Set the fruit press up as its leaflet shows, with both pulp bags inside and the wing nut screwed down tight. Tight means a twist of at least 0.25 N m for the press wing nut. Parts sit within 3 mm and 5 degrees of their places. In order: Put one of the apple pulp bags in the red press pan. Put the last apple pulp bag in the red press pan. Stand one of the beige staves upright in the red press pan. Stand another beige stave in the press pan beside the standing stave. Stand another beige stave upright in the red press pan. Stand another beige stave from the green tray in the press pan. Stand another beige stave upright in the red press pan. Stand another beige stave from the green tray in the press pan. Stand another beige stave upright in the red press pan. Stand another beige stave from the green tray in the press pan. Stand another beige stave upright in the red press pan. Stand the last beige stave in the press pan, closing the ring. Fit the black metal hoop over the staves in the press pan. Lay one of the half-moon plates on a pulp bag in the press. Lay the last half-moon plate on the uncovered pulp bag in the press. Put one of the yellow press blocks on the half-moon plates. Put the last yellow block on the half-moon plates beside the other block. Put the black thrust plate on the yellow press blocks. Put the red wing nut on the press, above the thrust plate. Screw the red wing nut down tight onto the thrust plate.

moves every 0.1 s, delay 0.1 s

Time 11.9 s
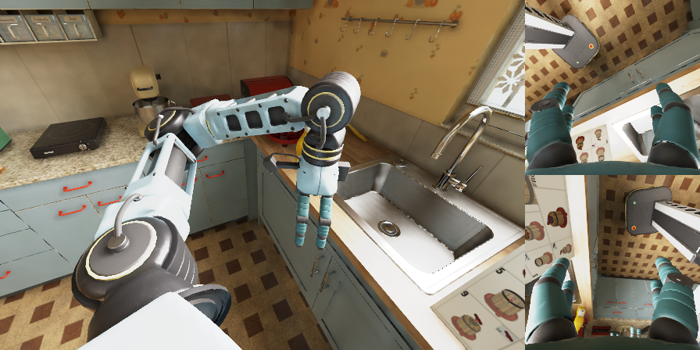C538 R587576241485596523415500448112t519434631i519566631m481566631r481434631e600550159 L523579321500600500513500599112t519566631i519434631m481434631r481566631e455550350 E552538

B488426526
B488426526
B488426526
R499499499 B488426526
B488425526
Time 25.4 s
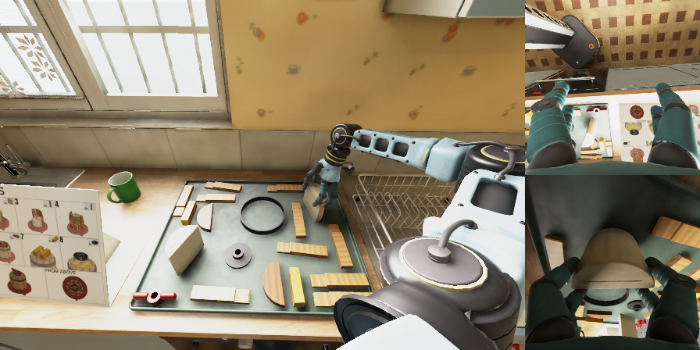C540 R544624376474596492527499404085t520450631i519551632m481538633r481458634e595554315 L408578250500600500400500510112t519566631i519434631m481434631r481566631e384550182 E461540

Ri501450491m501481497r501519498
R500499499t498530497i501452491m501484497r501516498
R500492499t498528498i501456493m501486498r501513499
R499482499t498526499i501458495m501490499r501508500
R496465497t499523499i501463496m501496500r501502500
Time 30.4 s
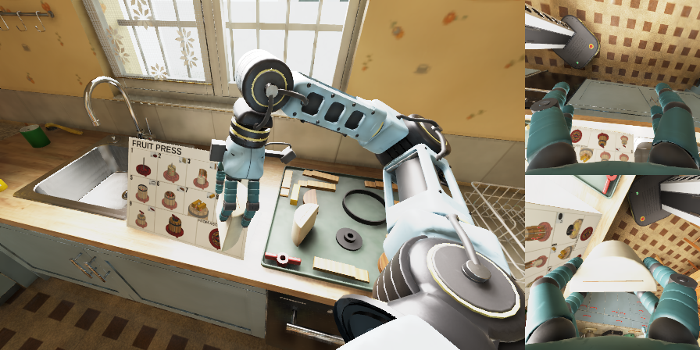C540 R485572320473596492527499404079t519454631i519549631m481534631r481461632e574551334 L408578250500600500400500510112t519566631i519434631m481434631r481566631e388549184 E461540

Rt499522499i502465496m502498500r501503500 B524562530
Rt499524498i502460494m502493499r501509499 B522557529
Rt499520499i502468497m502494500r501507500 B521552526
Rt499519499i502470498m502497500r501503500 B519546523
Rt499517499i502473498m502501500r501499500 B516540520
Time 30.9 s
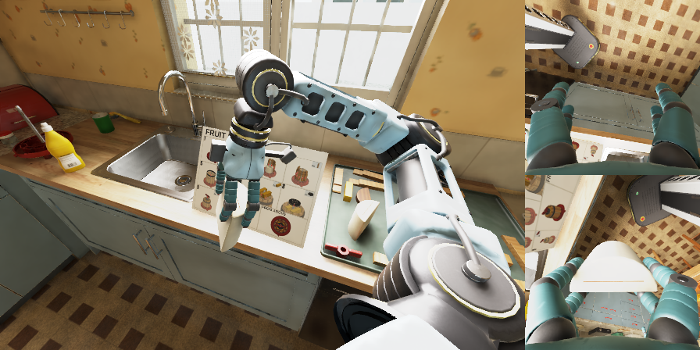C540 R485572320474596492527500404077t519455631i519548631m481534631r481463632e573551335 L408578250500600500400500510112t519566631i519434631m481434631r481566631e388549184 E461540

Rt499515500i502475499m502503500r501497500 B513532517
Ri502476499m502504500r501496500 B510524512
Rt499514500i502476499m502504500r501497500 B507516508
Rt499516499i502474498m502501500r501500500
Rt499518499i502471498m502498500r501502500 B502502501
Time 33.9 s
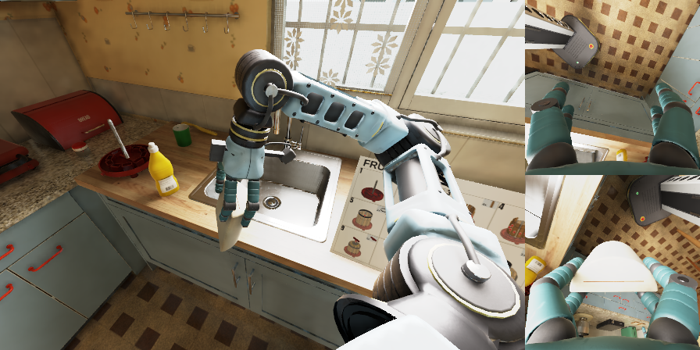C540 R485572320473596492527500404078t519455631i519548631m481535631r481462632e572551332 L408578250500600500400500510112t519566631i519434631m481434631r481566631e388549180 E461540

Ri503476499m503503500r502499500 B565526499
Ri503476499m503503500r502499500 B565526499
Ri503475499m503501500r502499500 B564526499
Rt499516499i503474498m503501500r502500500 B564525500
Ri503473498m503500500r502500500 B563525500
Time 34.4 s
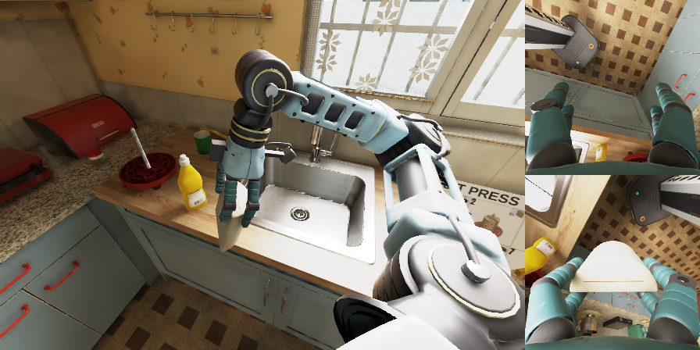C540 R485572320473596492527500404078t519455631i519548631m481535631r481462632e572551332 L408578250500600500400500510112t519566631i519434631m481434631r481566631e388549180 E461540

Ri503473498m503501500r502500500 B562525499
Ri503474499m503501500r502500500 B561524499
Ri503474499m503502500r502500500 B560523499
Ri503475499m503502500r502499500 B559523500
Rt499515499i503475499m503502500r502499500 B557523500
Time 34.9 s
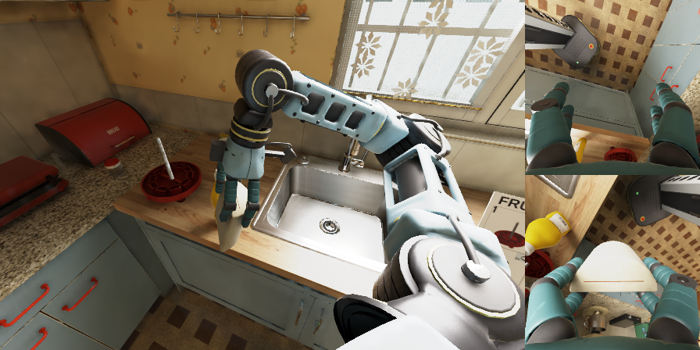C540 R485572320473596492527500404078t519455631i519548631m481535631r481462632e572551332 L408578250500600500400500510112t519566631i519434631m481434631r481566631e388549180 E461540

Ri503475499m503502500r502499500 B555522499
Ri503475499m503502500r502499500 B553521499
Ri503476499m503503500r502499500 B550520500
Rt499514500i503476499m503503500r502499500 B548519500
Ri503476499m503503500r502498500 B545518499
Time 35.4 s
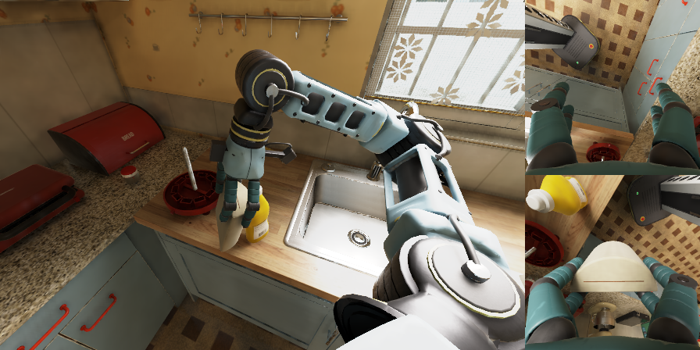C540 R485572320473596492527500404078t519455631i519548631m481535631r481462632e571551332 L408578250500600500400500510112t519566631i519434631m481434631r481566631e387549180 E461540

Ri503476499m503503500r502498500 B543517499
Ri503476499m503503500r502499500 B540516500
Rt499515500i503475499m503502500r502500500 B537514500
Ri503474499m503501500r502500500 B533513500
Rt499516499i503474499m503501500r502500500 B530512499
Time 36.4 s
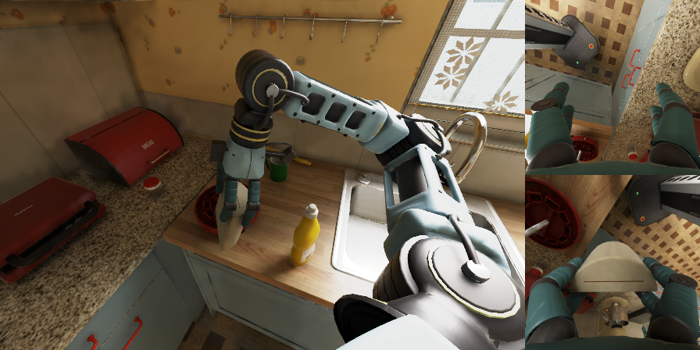C540 R485572320473596492527500404078t519455631i519548631m481535631r481462631e570551333 L408578250500600500400500510112t519566631i519434631m481434631r481566631e386549181 E461540

Rt499514500i503477499m504504500r502498500 B509504500
Ri503477499m504504500r502497500
Rt499513500i503478499m504504500r502497500
Rt499514500i503477499m504504500r502498500
Rt499515500i503476499m504502500r502499500
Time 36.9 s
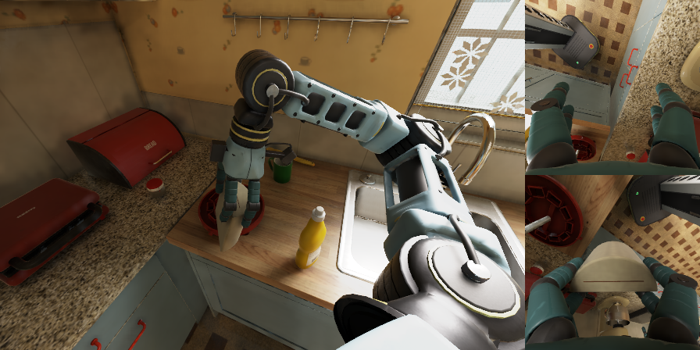C540 R485572320473596492527500404078t519455631i519548631m481535631r481461631e569551334 L408578250500600500400500510112t519566631i519434631m481434631r481566631e385549182 E461540

Ri503475499m504502500r502499500
Ri503475499m504502500r502499500
Ri503475499m504502500r502499500
Ri503474498m504501500r502499500
Rt499516499i503474498m504501500r502499500
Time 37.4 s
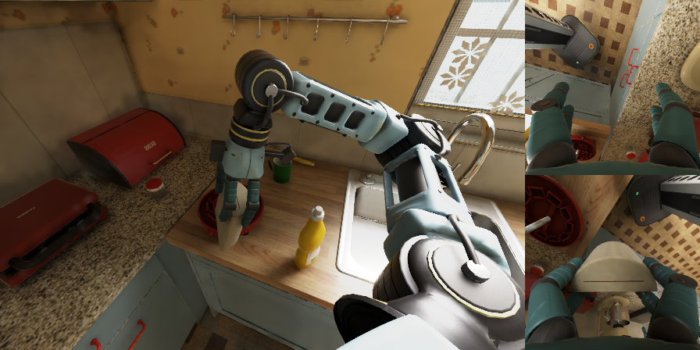C540 R485572320473596492527500404078t519455631i519548631m481535631r481462632e569551334 L408578250500600500400500510112t519566631i519434631m481434631r481566631e385549182 E461540

Ri503474498m504501500r502499500
Ri503474499m504502500r502499500
Rt499515499i503475499m504502500r502499500
Ri503475499m504503500r502499500
Ri503476499m504503500r502499500
R501498499t499514500i503476499m504503500r502499500
R504499505500498500500i503477499m504504500r502498500
R508501514501496499500i503477499m504504500r502498500
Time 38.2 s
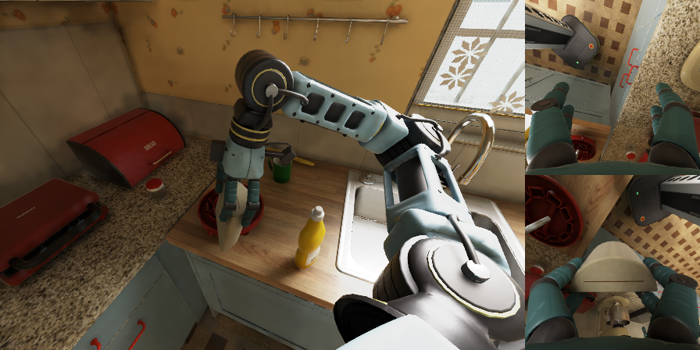C540 R485572320473596492527500404078t519455631i519548631m481535631r481462632e569551334 L408578250500600500400500510112t519566631i519434631m481434631r481566631e384549182 E461540

R516504532502491499500i503477499m504504500r502498500
R524507550503487498500i503476499m504503500r502499500
R532510566503483498500i503476499m504503500r502499500
R537512576503481497500i503476499m504502500r502499500
R539513581504479497500i503476499m504503500r502499500
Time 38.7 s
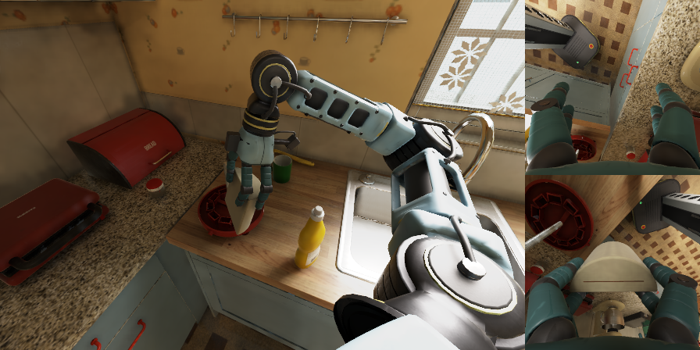C540 R491574334476597491539501408078t519455631i519548631m481535631r481462632e574553332 L408578250500600500400500510112t519566631i519434631m481434631r481566631e384549182 E461540

R539513583504478497500i503476499m504503500r502499500
R532515585504476497500i503476499m504503500r502499500
R521518584504475496500i503476499m504503500r502499500
R493522574504474496500i503476499m504503500r502499500
R463525560504474496500i503476499m504502500r502499500e427499523
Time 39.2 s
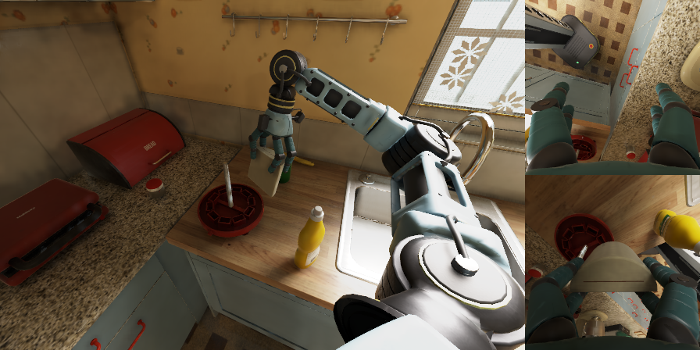C540 R504580367482598487565502424077t519455631i519548631m481535631r481462632e571555333 L408578250500600500400500510112t519566631i519434631m481434631r481566631e384549182 E461540

R440526543503475497500i503476499m504502500r502499500e415498519
R430526530504478497500i503476499m504502500r502499500e411496510
R439529515503483498500i503476499m504502500r502499500e427499503
R454532504503489499500i503476499m504502500r502499500
R472536495i503476499m504502500r502499500
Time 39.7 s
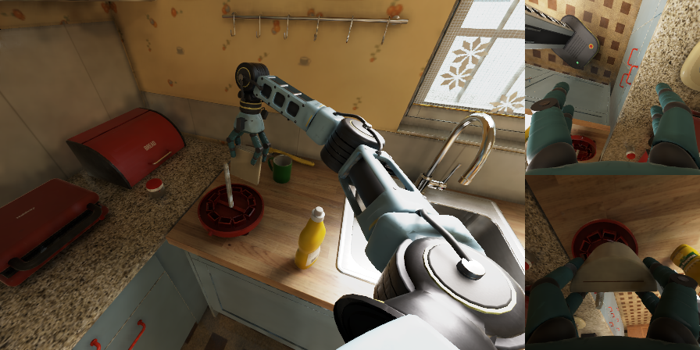C540 R486592385491598484586500449077t519455631i519548631m481535631r481462632e542555338 L408579250500600500400500510112t519566631i519434631m481434631r481566631e385549181 E461540

R484539490i503476499m504502500r502499500
R491536488i503476499m504502500r502499500
R494531488i503476499m504502500r502499500
R496520491501500500500i503476499m504502500r502499500
Ri503476499m504502500r502499500
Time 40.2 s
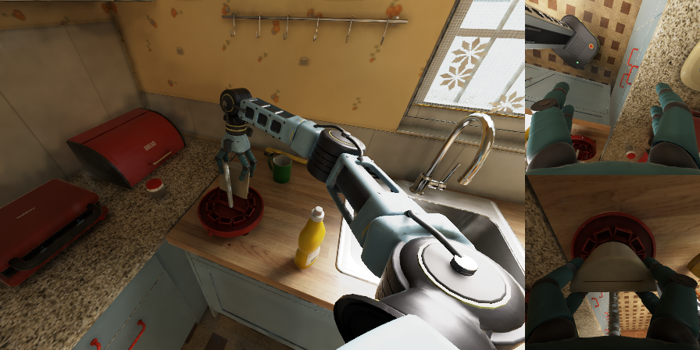C540 R477607383492599485589500454077t519455631i519548631m481535631r481462632e537560338 L408578250500600500400500510112t519566631i519434631m481434631r481566631e384549181 E461540

Ri503476499m504502500r502499500
Ri503476499m505502500r502499500
R501498498i503476499m505502500r502499500
Ri503476499m505502500r502499500
Ri503476499m505502500r502499500
Ri503476499m505502500r502499500
Ri503476499m505502500r502499500
Ri503476499m505502500r502499500
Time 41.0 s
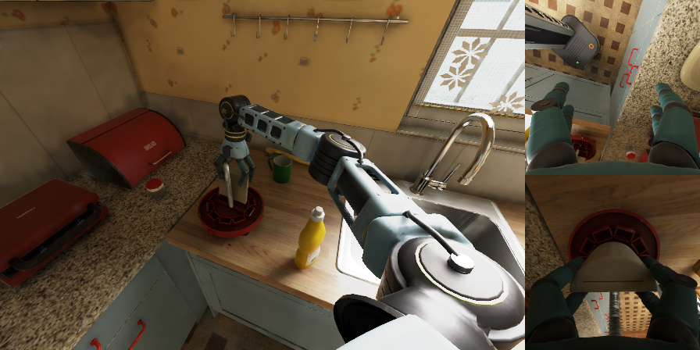C540 R477610382492599486589500454077t519455631i519548631m481535631r481462632e538562338 L408578250500600500400500510112t519566631i519434631m481434631r481566631e385549181 E461540

R501497498i503476499m505502500r502499500
Ri503476499m505502500r502499500
Ri503476499m505502500r502499500
Ri503476499m505502500r502499500
Ri503476499m505502500r502499500
Ri503476499m505502500r502499500
Ri503476499m505502500r502499500
R501498498501500499500i503476499m505502500r502499500
R500500495503499498500i503476499m505502500r502499500
R499501494505499497500i503476499m505502500r502499500
R500503494505499498500i504476499m505502500r502499500
R500504496i504476499m505502500r502499500
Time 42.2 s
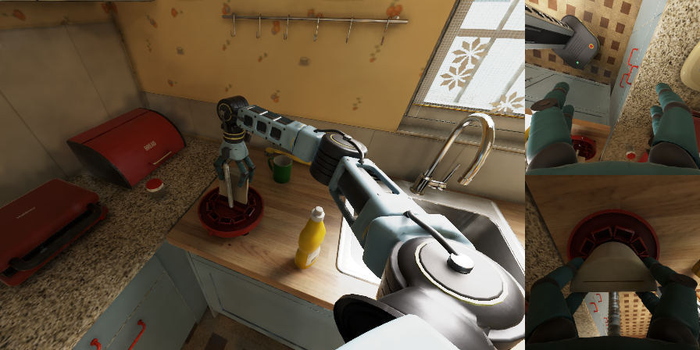C540 R477610381494599489589500454077t519455631i519548631m481535631r481462632e539562338 L408578250500600500400500510112t519566631i519434631m481434631r481566631e385549181 E461540

R501505497i504476499m505502500r502499500
R501506498i504476499m505502500r502499500
R501506498i504476499m505502500r502499500
R501506498i504476499m505502500r502499500
R501505499i504476499m505502500r502499500
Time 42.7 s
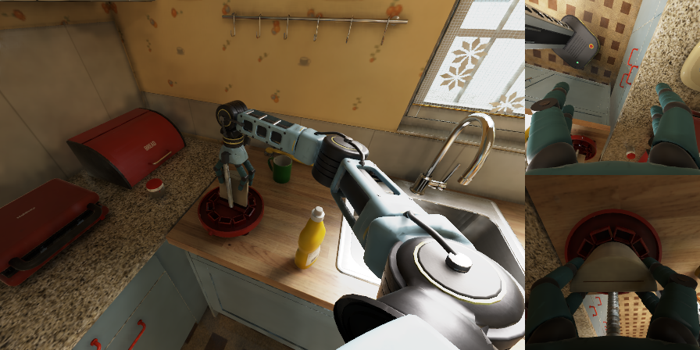C540 R476613381495599491589501455077t519455631i519548631m481535631r481462632e540563338 L408578250500600500400500510112t519566631i519434631m481434631r481566631e385549181 E461540

R501505499i504476499m505502500r502499500
R501505499i504476499m505502500r502499500
R500506498i504476499m505502500r502499500
R500506498i504476499m505502500r502499500
R501505498i504476499m505502500r502499500
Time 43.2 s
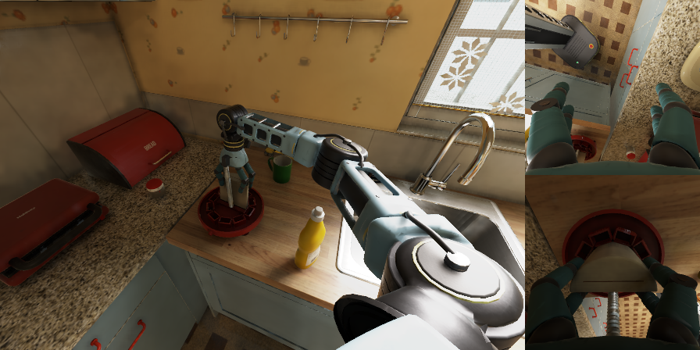C540 R476616381495599491589500455077t519455631i519548631m481535631r481462632e540564338 L408578250500600500400500510112t519566631i519434631m481434631r481566631e385549181 E461540

R501503499i504476499m505502500r502499500
Ri504476499m505502500r502499500
Ri504476499m505502500r502499500
Ri504476499m505502500r502499500
Ri504476499m505502500r502499500
R501503499t499512500i503480500m503502501r502499500
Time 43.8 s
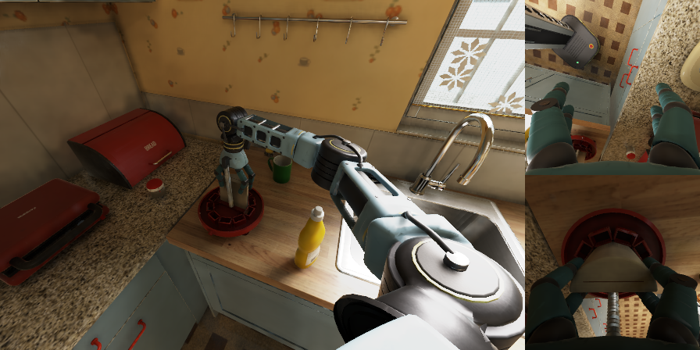C540 R476617381495599491589501455077t519455631i519548631m481535631r481462632e539565339 L408579250500600500400500510112t519566631i519434631m481434631r481566631e385549182 E461540

R501502499t499505500i501492500m502501500r501500500
Rt500499500i500501500r500499500
Rt500497500i500503500m500503500r500497500
Rt500495500i500504500m500505500r500494500
Rt500486500i500514500m500524500r500479500
R502501500t499479499i500518499m500534499r500470498
R502493500t499485500i500518498m500535497r500469496
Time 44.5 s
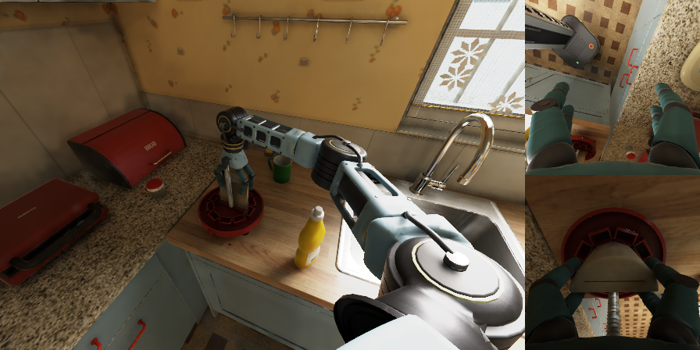C540 R476617381495599491589501455091t519448631i519555631m481539631r481457632e539565339 L408579250500600500400500510112t519566631i519434631m481434631r481566631e385549182 E461540

R502483500t499494500i500512498m500531492r500477495
R502465499i500503500m500520492r500495499
R501449498t500501500i500496501m500502499r500504501
R503437493i500494502m500490504r500507502
R506434485i500495501m500488505
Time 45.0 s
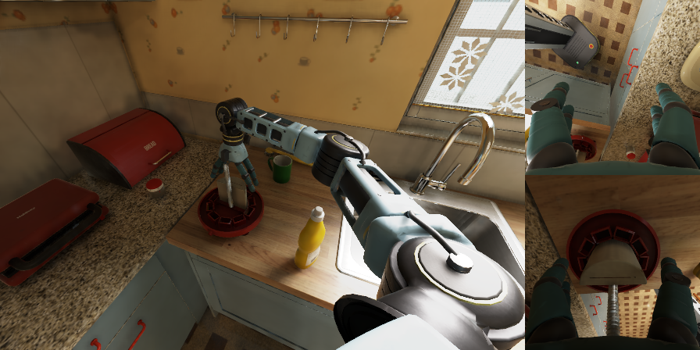C540 R476609381495599491589501455112t518434631i519571630m481579626r481429630e540561338 L408578250500600500400500510112t519566631i519434631m481434631r481566631e384549182 E461540

R514438467501500499500m500491503r500502501
R522445447502500498500e538481499 Le500500501
R530450431503500497500e547477496
R534454422502500497500e547477493
R535456418502500497500e543475490
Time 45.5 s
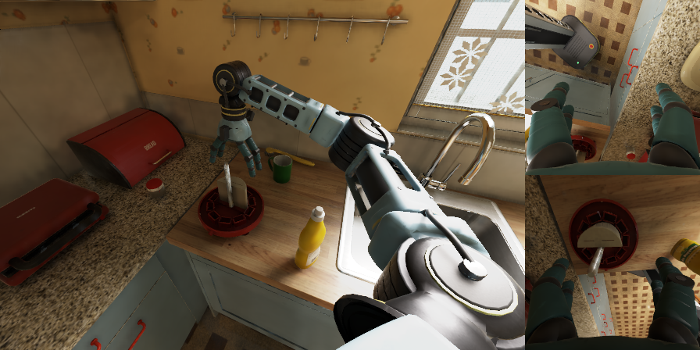C540 R482585368495600495589502454112t518434631i519566631m481566631r481434631e550553338 L408578250500600500400500510112t519566631i519434631m481434631r481566631e385549181 E461540

R535457418501500497500e536477489
R533458420501500497500e530475488
R532461424500500497500e523478489
R527468437500500497500e515481491
R521476453
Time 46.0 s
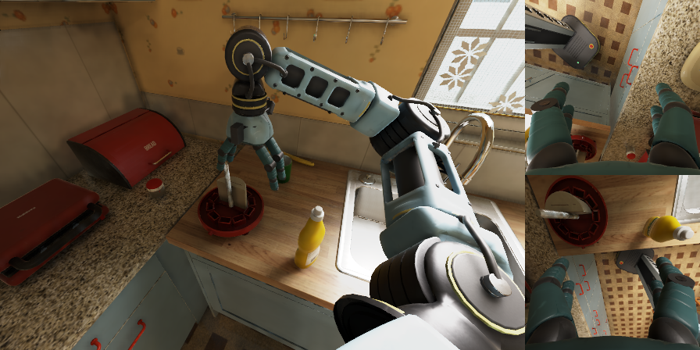C540 R494567337498600500589502454112t518434631i519566631m481566631r481434631e566543334 L408578250500600500400500510112t519566631i519434631m481434631r481566631e384549182 E461540

R513485472
hold
R502497494
R501499497
hold
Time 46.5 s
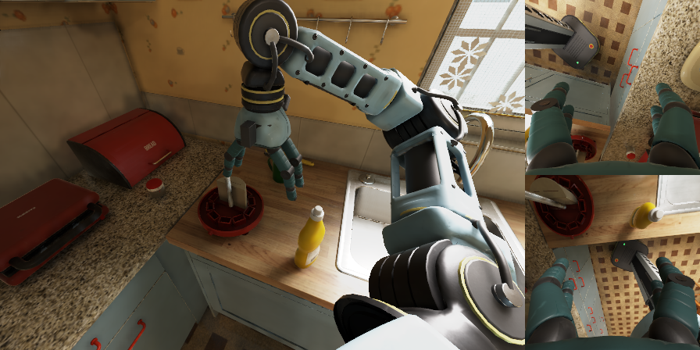C540 R500561325500600500589500454112t518434631i519566631m481566631r481434631e568540333 L408578250500600500400500510112t519566631i519434631m481434631r481566631e384549182 E461540

hold
B499499500
B496497497
B490492494
B483487490
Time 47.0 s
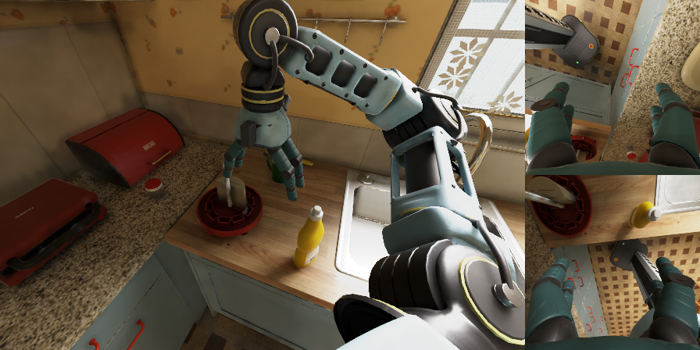C540 R500561325500600499589499454112t518434631i519566631m481566631r481434631e568540333 L408578250500600500400500510112t519566631i519434631m481434631r481566631e385549182 E461540

B476483487
B471479483
B465474479
B460471476
B455468474
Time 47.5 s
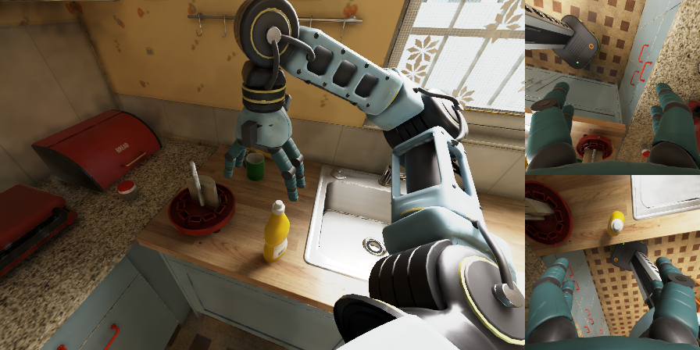C540 R500561325500600499589499454112t518434631i519566631m481566631r481434631e565540334 L408578250500600500400500510112t519566631i519434631m481434631r481566631e383549181 E461540

B452465472
B448462470
B445461468
B442459467
R501499498501500500500 B441458466
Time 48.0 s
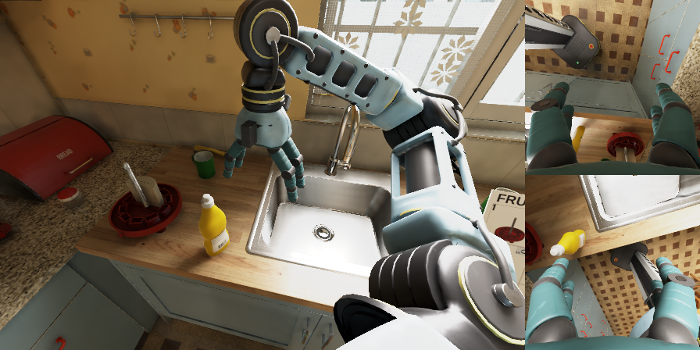C540 R500561325500600499589499454112t518434631i519566631m481566631r481434631e569540332 L408578250500600500400500510112t519566631i519434631m481434631r481566631e385549181 E461540

B440457465
B440458465
R500500499 B441458465
B443459466
B445460468
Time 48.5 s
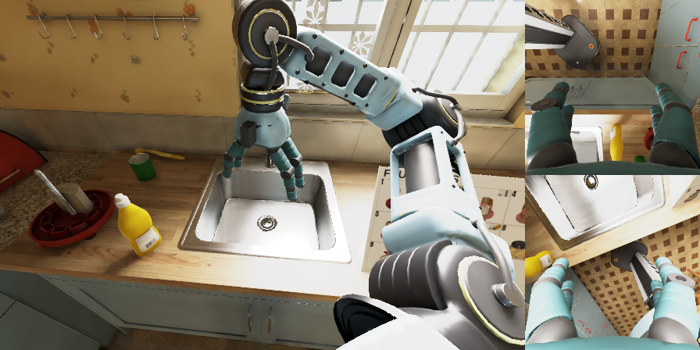C540 R500561325500600500589500454112t518434631i519566631m481566631r481434631e562540334 L408578250500600500400500510112t519566631i519434631m481434631r481566631e381549181 E461540

B447462470
B450464471
B455467473
B460471476
B465474479
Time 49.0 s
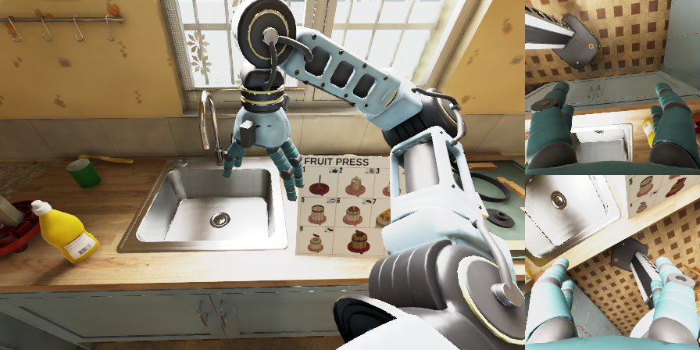C540 R499561325500600500589500454112t518434631i519566631m481566631r481434631e563540334 L408578250500600500400500510112t519566631i519434631m481434631r481566631e381549182 E461540

B470478483
B475482486
B481487489
B488491493
hold
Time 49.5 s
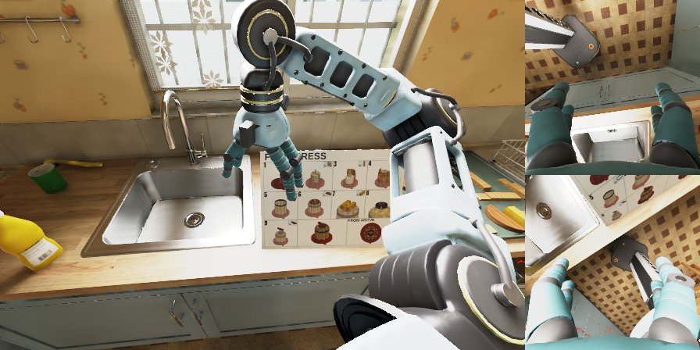C540 R499561325500600500589500454112t518434631i519566631m481566631r481434631e565540333 L407578250500600500400500510112t519566631i519434631m481434631r481566631e383549182 E461540

B498496498
B498492496
B496484492
B495477489
B492469485
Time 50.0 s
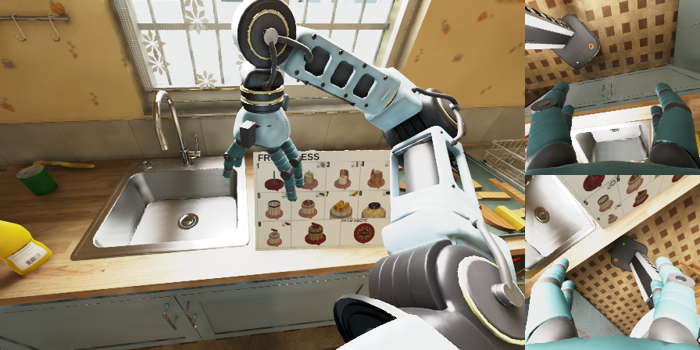C539 R500561325501600500589499454112t518434631i519566631m481566631r481434631e568540333 L408579250501600500400501510112t519566631i519434631m481434631r481566631e386549182 E461540

B490462482
B488456479
B487452477
B486447475
B485442472
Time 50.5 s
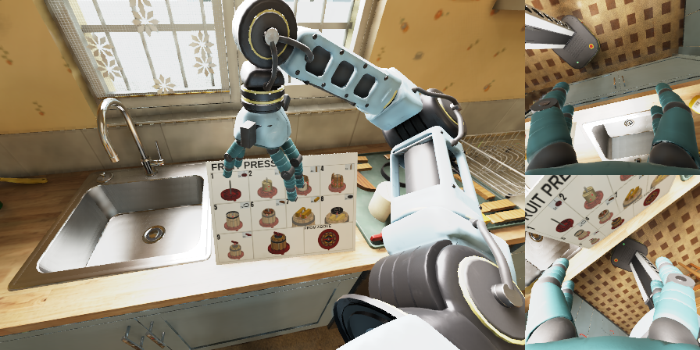C540 R500561325500600500589500454112t518434631i519566631m481566631r481434631e565540332 L408578250500600500400500510112t519566631i519434631m481434631r481566631e383549180 E461540

B483438470
B482435469
B481433468
B481432467
B481431467
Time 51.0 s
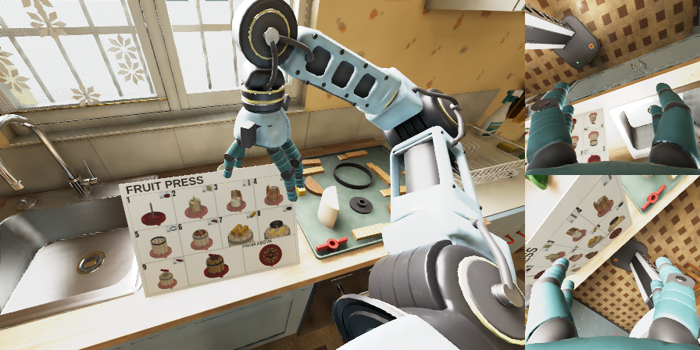C540 R500561325500600500589500454112t518434631i519566631m481566631r481434631e563540331 L408578250500600500400500510112t519566631i519434631m481434631r481566631e382549178 E461540

B481432467
B481433468
B482435469
B483437470
B484441471
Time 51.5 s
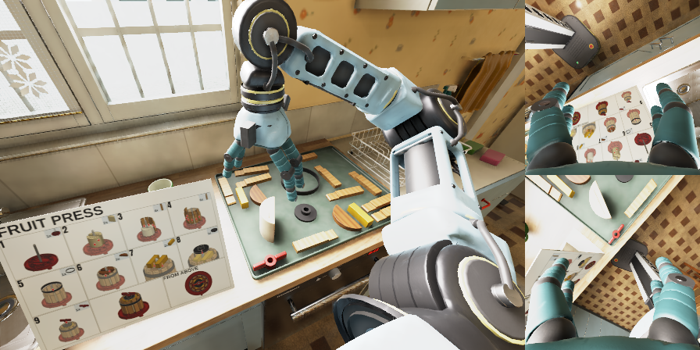C540 R500561325500600500589500454112t518434631i519566631m481566631r481434631e563540332 L408578250500600500400500510112t519566631i519434631m481434631r481566631e381549179 E461540

B485445473
B486450476
B488455479
B490461482
B492468485
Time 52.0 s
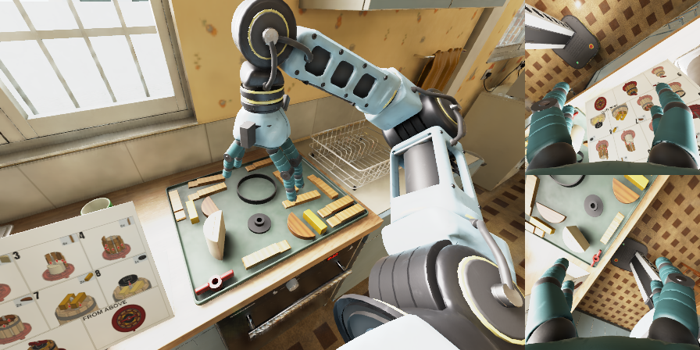C540 R499561325500600500589500454112t518434631i519566631m481566631r481434631e564540332 L408578250500600500400500510112t519566631i519434631m481434631r481566631e382549180 E461540

B494475488
B495482491
B497489494
hold
hold
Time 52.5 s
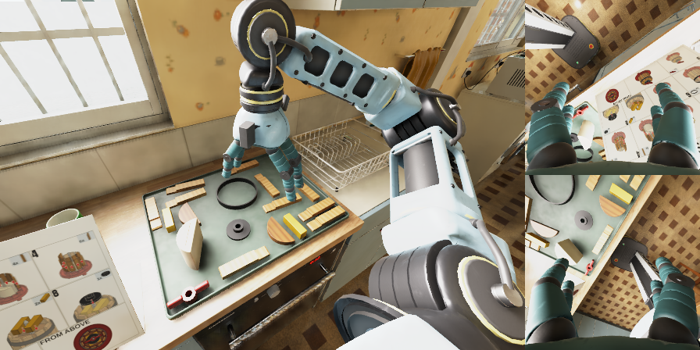C540 R499561325500600500589500454112t518434631i519566631m481566631r481434631e566540332 L407578250500600500400500510112t519566631i519434631m481434631r481566631e383549181 E461540

hold
hold
hold
hold
R503504505500498500500t500509500i500491500m500491500r500509500 L502494499503501503500
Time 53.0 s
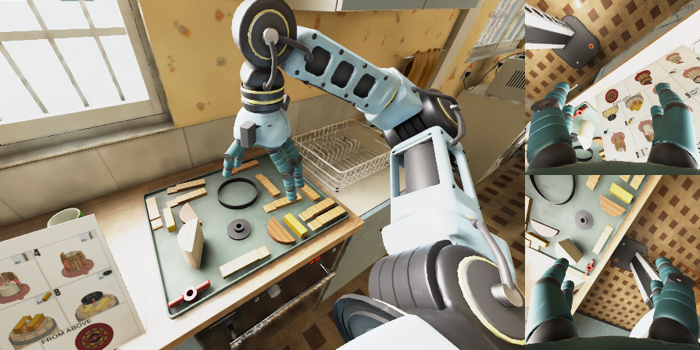C540 R500561325500600500589500454112t518434631i519566631m481566631r481434631e568540333 L408578250500600500400500510112t519566631i519434631m481434631r481566631e385549182 E461540

R502511512500495500500t500513500i500488500m500488500r500512500 L501488498507503506500
R504523524500490500500t500512500i500488500m500488500 L501476498515506512500
R506533537500485500500t500512500i500489500m500489500r500510499 L503466499522509517500
R509544549500480500500t500512500i500489500m500489500r500510500 L509458509526514520500
R511552558501477501500t500512500i500488500m500489500r500511500 L517458523526518520500
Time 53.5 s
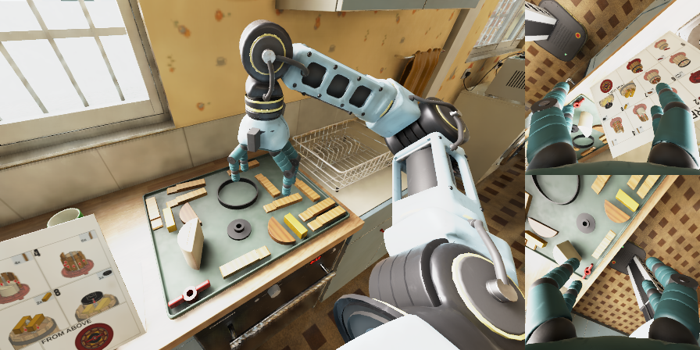C540 R501567331500600499593499462089t518448631i519553631m481553631r481446631e571543332 L408572250490599513402488514112t519566631i519434631m481434631r481566631e386547178 E461540

R512557564501475501500t500512500i500489500m500489500r500511500 L526469544519521514500
R512559567502474501500t500510500i500489500m500489500r500511500 L533482562511523506500
R511560568502474500500t500505500i500490500m500490500r500511500 L538493574505523500500e495488574
R511560568502473500500t500504500i500495500m500495500r500504500 L541498580502524497500e501490578
R512559566502473500500t500502500i500496500m500496500r500505500 L542500580502524497500
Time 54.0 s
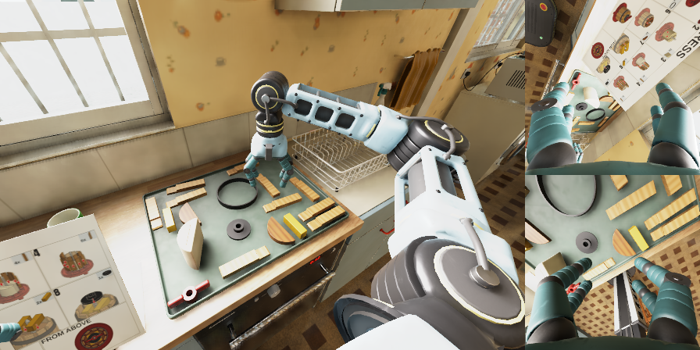C540 R504591359500600498600500498055t518465631i519536631m481536631r481463631e574551332 L418561271484590541413467537112t519566631i519434631m481434631r481566631e384543191 E461540

R512559565502473501500t500503499i500497499m500496499 L543500579503524497500
R513558565502474501500t500507499i500490499m500490499r500511499e480510509 L543500578504524497500
R511558565502474501500t501500500i500499500m500499500r500502500e472512510 L542501579504524497500
R511555561503475500500t500498500 L541501580505524497500
R509549555503478500500r500497500 L540504579505524497500
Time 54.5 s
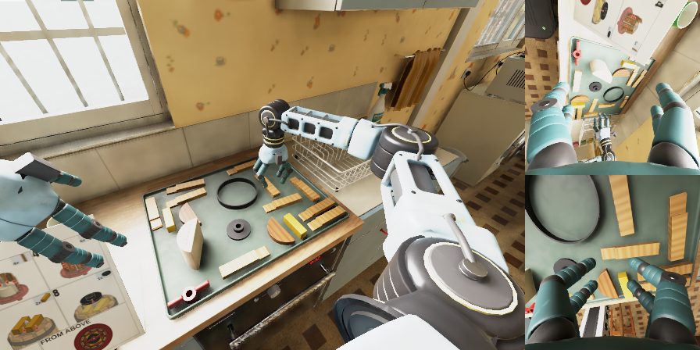C540 R508614385500600497594501534045t519470631i519530631m481530631r481470631e567556334 L435560303502589545429469563112t519566631i519434631m481434631r481566631e389540220 E461540

R507538542503483500500t500498500 L539512577506524498500
R505526529503488500500 L536525570504525498500
R503514515502493501500 L528546553497525499500
R502506506502496500500 L518566535488525500500
R500501501 L508581518483523501500
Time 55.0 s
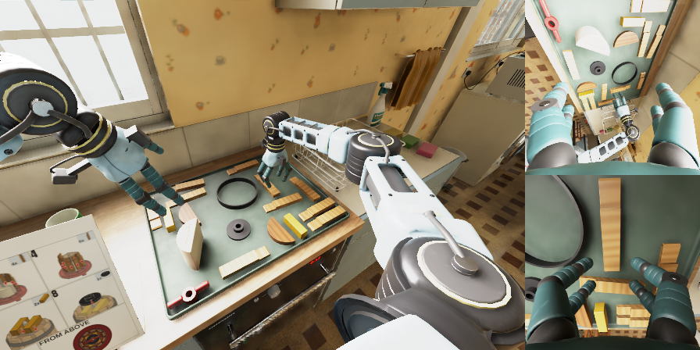C540 R511627399500600499586501552050t519467631i519533631m481532631r481467631e555560337 L450569331519589541453471584112t519566631i519434631m481434631r481566631e403544242 E461540

L503587508481522501500
L500585502482520501500
L500578500483518500500
L500561498487514500500
L500543497491510500500
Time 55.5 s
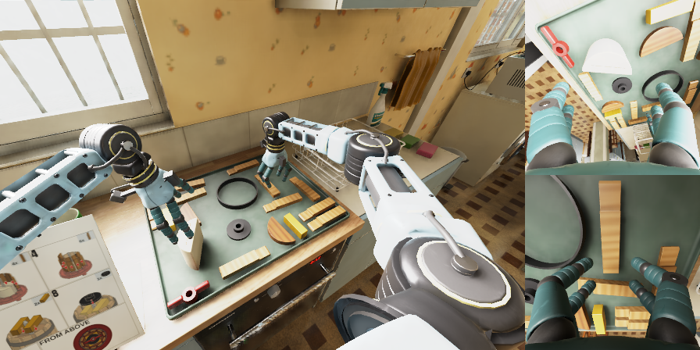C540 R511627399500600500585500553050t519467631i519533631m481532631r481467631e555561337 L451601334527596511480494598112t519566631i519434631m481434631r481566631e415555253 E461540

L500525497
hold
hold
hold
L500500498500500500500
